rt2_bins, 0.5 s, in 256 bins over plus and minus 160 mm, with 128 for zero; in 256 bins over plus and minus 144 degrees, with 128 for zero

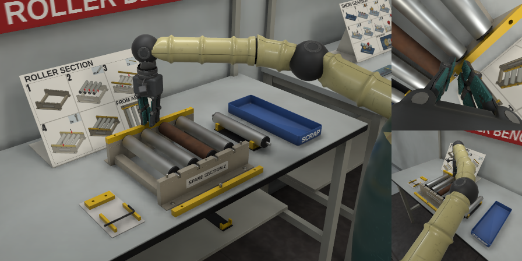R 810 369 118, 0 0 -100, 78 63 0, 18. Camera -443 853 783, 78 -41 -47, -46 -89 -1

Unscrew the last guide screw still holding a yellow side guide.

0 138 129 128 128 128 76 214
